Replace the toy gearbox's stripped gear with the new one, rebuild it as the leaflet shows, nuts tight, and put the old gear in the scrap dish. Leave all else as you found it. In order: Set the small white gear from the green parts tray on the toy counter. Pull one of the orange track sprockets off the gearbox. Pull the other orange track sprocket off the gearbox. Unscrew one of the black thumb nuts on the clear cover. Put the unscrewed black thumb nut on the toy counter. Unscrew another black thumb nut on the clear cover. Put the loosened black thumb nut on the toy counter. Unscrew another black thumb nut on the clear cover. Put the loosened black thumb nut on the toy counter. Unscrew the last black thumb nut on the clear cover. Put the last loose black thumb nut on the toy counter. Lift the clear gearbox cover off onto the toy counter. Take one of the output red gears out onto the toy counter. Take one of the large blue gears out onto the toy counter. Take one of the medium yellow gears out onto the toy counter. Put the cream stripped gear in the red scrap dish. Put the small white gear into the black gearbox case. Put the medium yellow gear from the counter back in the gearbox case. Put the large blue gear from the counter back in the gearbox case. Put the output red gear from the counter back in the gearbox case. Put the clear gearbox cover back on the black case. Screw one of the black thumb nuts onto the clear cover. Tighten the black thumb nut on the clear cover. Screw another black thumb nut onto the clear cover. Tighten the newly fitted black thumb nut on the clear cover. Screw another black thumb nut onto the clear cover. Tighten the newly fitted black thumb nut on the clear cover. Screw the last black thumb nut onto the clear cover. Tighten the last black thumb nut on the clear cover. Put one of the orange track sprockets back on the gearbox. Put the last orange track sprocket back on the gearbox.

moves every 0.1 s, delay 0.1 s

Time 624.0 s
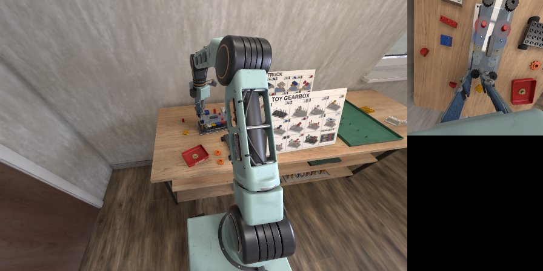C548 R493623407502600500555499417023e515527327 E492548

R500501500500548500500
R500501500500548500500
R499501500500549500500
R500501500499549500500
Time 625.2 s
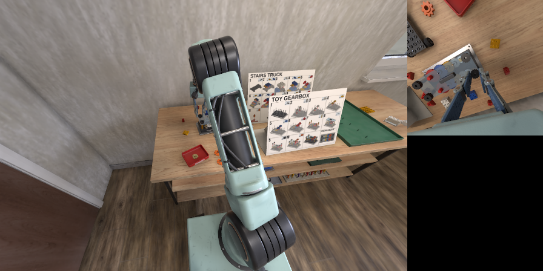C548 R491623406498600499400498508023e501528324 E492548

R500501500500548500500
R500501500500549500500
R500501500500549500500
R500501500500548500500e486506498
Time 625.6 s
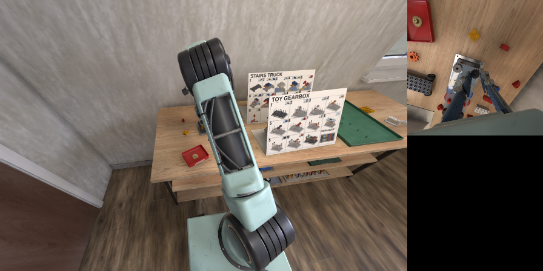C548 R490623407498600500432498573023e496529323 E492548

R500501500500549500500
R500501500500548500500
R500501500500549500500
R500501500500549500500
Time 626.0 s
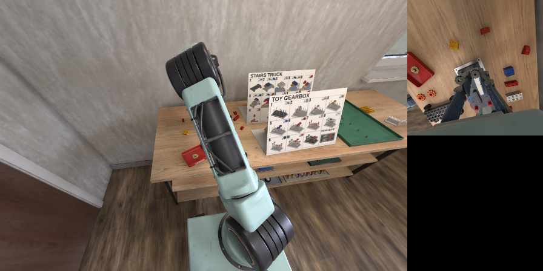C548 R490623408498600502499498600023e491531322 E492548

R500501500500548500500
R500501500500548500500
R500501500500546500500
R500501500500540500500
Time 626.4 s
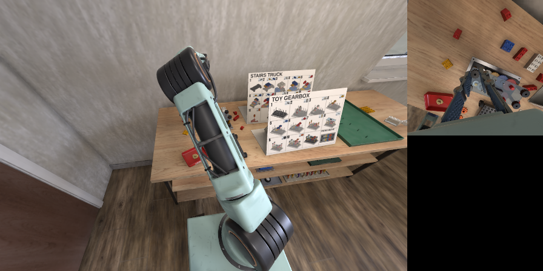C548 R491623408500600503567498574023e486533322 E492548

R500501500500533500500
R500501500500523500500
R500501500500514500500
R500501500500507500500
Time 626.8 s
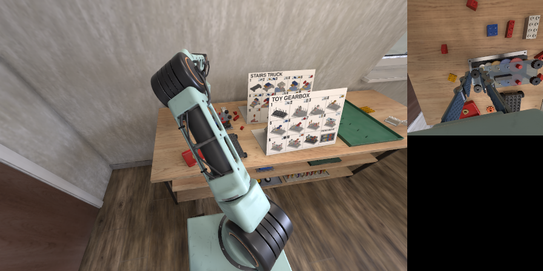C548 R492623408501600503594498533023e483535321 E492548

hold
hold
R500501500500500500500
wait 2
R500501500500500500515
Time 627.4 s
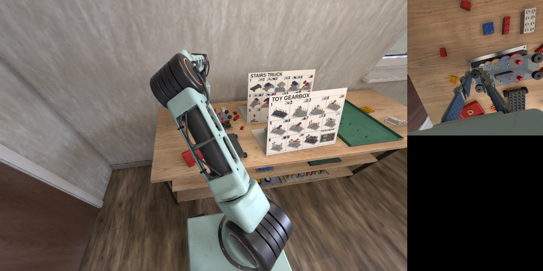C548 R492623408502600502597498526023e482536321 E492548

R500501500500499500510
hold
R500500500500500500500
hold
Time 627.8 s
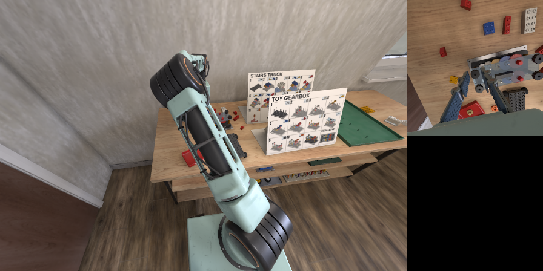C548 R492623408502600502596498526033e482536321 E492548

hold
R500500500500495500500
R500500500500488500500e500500500
R500499500500480500500
R500500500500471500500
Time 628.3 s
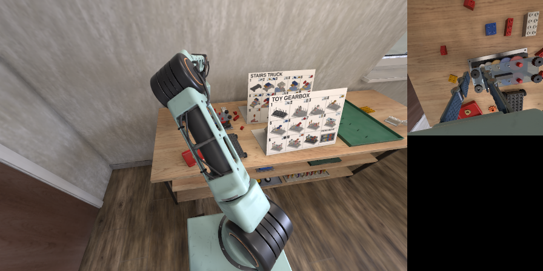C548 R492623408501600502594498534033e482536321 E492548

R501500500500463500500
R501500500500456500500
R500500500500453500500
R500500500500452500500
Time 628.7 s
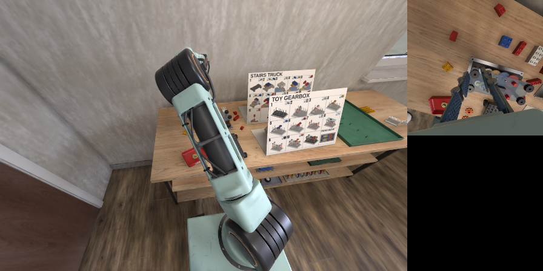C548 R491623408500600503562498578033e486533322 E492548

R499500500500451500500
R500499500500452500500
R500500500500453500500
R500500500500452500500e508498502
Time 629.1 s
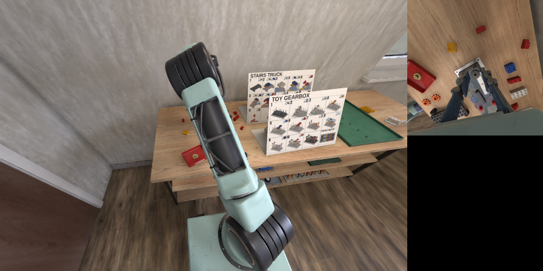C548 R490623408498600502493498600033e492530322 E492548

R500500500500451500500
R500500500499451500500
R501500500500452500500
R500500500500451500500
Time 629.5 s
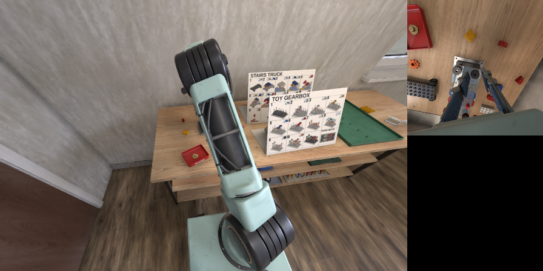C548 R490623407498600500427498569033e496529323 E492548

R500499500500452500500
R500500500500452500500
R500500500500452500500
R500500500500452500500
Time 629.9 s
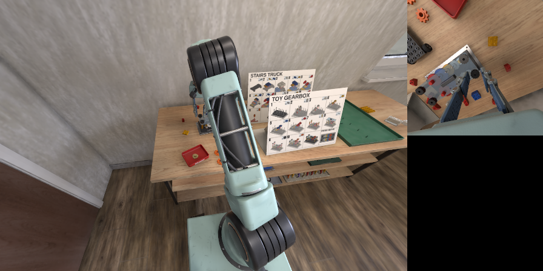C548 R491623406498600498400498500033e501528324 E492548

R500500500500452500500
R500500500500452500500
R500500500500451500500
R500500500500451500500
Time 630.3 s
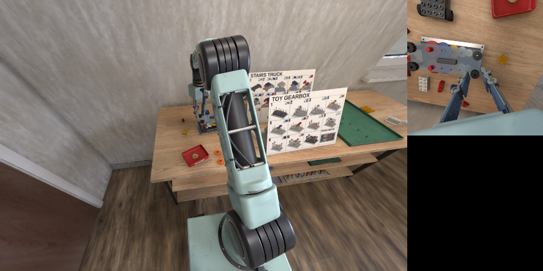C548 R492623406500600498426498433033e506527325 E492548

R499500500500451500500e507499502
R499501500500452500500
R500501500500451500500
R501501500500452500500
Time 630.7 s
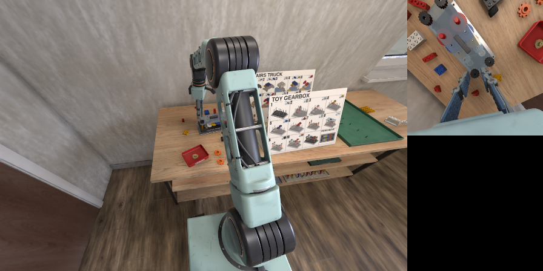C548 R492623406501600498492498400033e510527326 E492548

R500500500500452500500
R500500500500451500500
R500500500500451500500
R500500500500452500500
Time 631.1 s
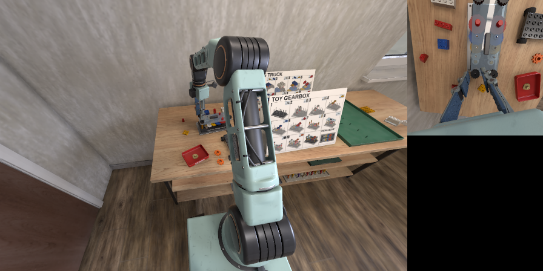C548 R493623407502600500561498421033e515527327 E492548

R500500500500452500500
R501500500500453500500
R500500500500460500500
R500500500500467500500
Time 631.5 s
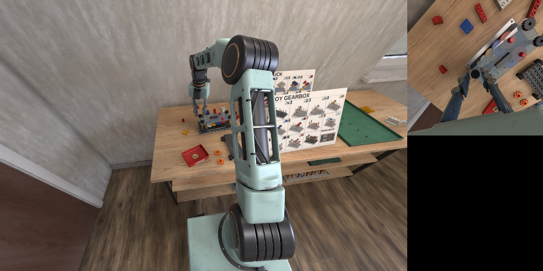C548 R492623408502600501598498482033e520528329 E492548

R500500500500477500500
R500500500500486500500
R500500500500493500500
hold
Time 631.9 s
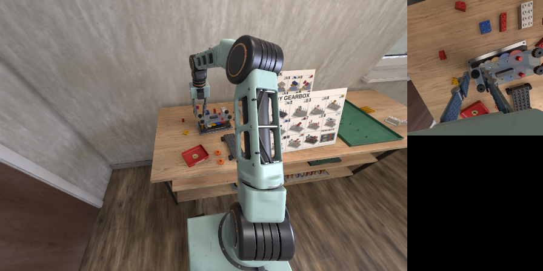C548 R492623408502600502598498519033e523528329 E492548

hold
R500500500500500500477
hold
hold
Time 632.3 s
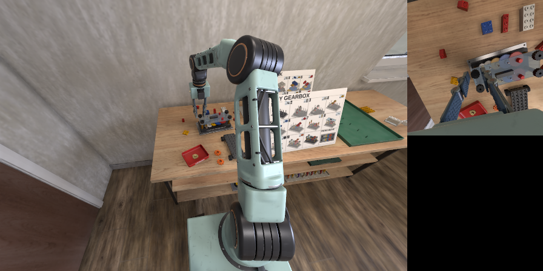C548 R492623408502600502598498522032e523528329 E492548

hold
hold
hold
hold
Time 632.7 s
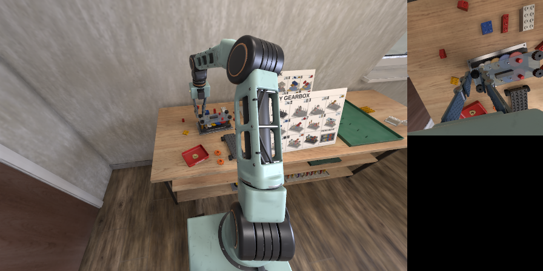C548 R492623408502600502598498522023e523528329 E492548

hold
R500500500500506500500
R500500500500512500500
R500500500500520500500
R500500500500528500500
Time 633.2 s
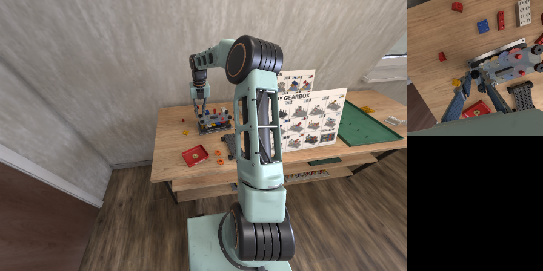C548 R492623408502600502600498509023e523528329 E492548

R500500500500537500500
R500500500500544500500
R500500500500547500500e486498496
R500500500500549500500
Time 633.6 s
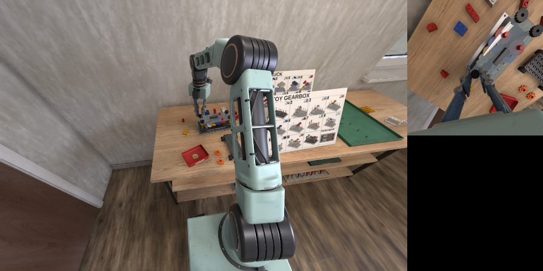C548 R493623408502600501587498451023e519527328 E492548

R500500500500549500500
R500500500500548500500
R500500500500548500500
R500500500500549500500
